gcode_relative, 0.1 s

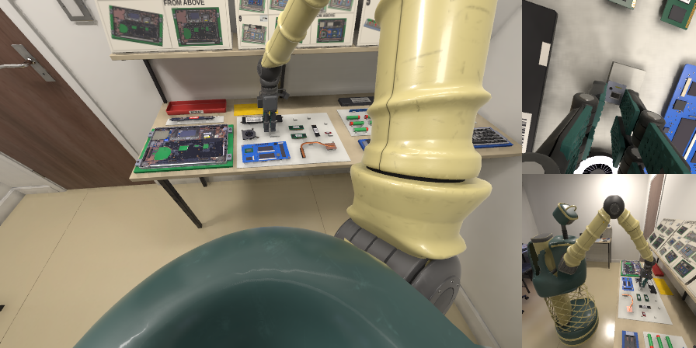R 663 -355 38, -14 3 -99, -91 38 14, 17. Base. Head -27 54. Camera 116 -35 541, 53 -27 -81, -45 -89 0

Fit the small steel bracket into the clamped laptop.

G91 G1 X4.3 Y13.8 Z6.6 A-0.3 B-0.8 C0.0 S9.3
